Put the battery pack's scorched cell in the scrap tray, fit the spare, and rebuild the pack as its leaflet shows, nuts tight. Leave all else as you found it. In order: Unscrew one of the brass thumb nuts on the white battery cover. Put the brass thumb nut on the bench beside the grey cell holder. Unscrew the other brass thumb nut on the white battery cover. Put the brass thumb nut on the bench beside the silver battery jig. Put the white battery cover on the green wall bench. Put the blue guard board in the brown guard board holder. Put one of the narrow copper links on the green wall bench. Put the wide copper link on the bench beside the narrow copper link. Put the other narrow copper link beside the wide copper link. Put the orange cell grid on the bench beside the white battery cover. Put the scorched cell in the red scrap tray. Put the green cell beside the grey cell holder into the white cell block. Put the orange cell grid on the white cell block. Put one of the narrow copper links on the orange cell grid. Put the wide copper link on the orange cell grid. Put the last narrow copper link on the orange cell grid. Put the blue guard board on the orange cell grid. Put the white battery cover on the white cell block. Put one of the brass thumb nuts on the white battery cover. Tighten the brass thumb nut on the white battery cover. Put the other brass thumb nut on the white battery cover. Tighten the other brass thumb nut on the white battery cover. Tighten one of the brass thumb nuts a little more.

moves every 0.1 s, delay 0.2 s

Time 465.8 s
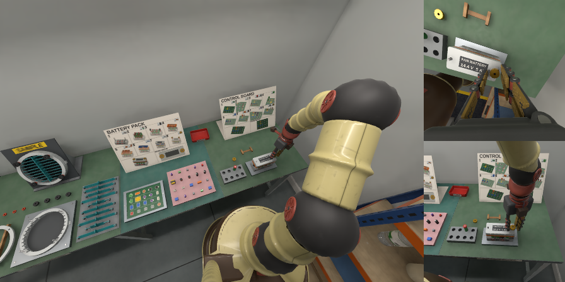C556 R599704366499600500588501547034e574552307

R500498499500534500500
R499498498500519500500
R499498500500508500500
R499498499
hold
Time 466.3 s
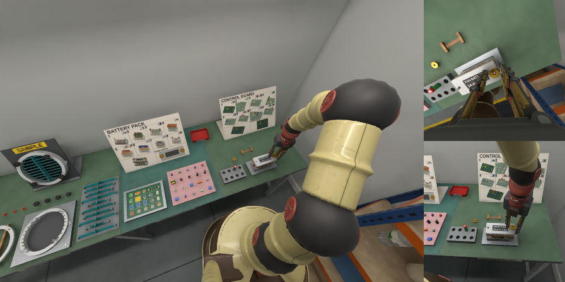C556 R599704366499600500599501488034e574552307

hold
R500498499500500500481
hold
hold
hold
hold
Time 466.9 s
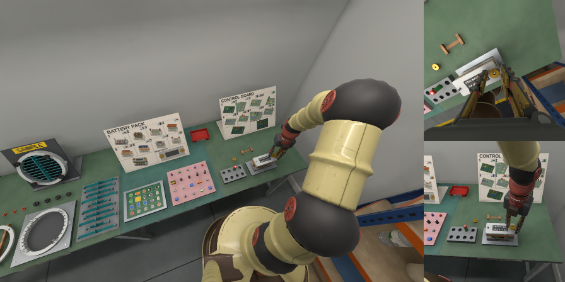C556 R599704366499600500599501488034e574552307

hold
hold
hold
hold
hold
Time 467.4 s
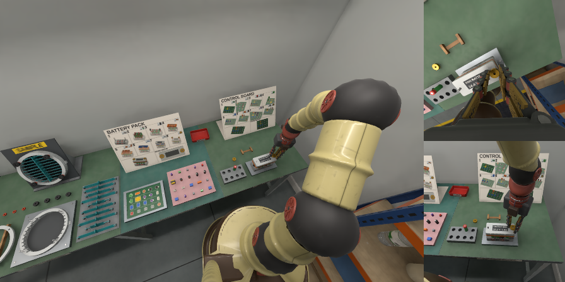C556 R599704366499600500599501488023e574552307

hold
hold
R499499499500488500500
R499499499500475500500
R499499499501461500500
R500499499501452500500
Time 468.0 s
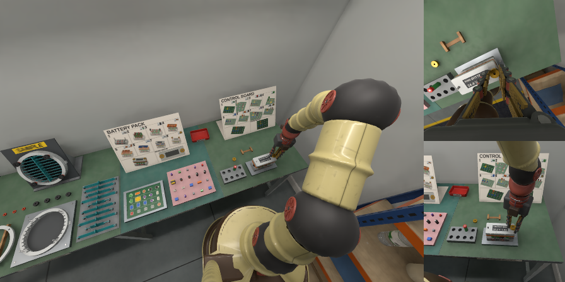C556 R599704366499600500600501504023e574552307

R500499499500447500500
R500499499500446500500
R500499499500446500500
R500499499500446500500
R499499499500446500500
